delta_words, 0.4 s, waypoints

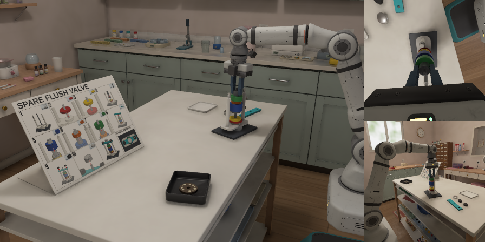R 227 420 1452, 0 100 0, 71 0 -70, 25. Base. Camera 597, 0 35 93, 100 0 0

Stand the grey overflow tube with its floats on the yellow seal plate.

R right 1 down 10 away 1 close 25 B500500499
